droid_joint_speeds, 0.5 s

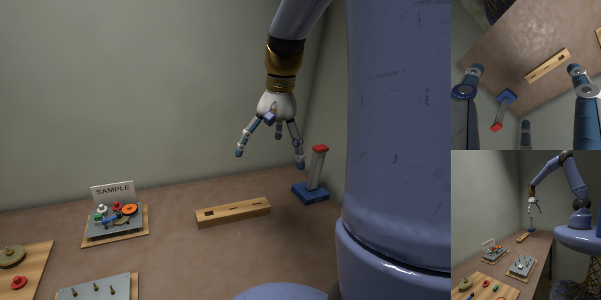R joints -16 15 -19 105 5 61 -40, 481 0 290, 0 0 -100, 82 58 0, 142, tips 0 -83 147, 71 41 147, -71 41 146. Torso joints 591. Base. Camera -32 152 586, 87 -7 -50, -7 -100 2

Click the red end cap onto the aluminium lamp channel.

[0.00, -0.01, 0.00, 0.00, 0.00, 0.00, 0.01, 0.00, 0.000, 0.000, 0.000, 0.000, 0.000, 0.000, 0.000, 0.000, 0.000, 0.000, 0.000, 0.000, 0.000]
